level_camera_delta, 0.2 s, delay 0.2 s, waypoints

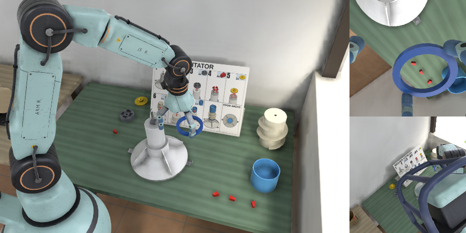R -26 714 704, 1 100 0, 100 -1 6, 107, tips 0 -68 147, 51 29 146, -51 28 146. Base. Camera 976, -5 69 72, 100 7 0

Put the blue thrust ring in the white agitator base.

R462470524500513501486t500501500i490498500m510499500 B500500500
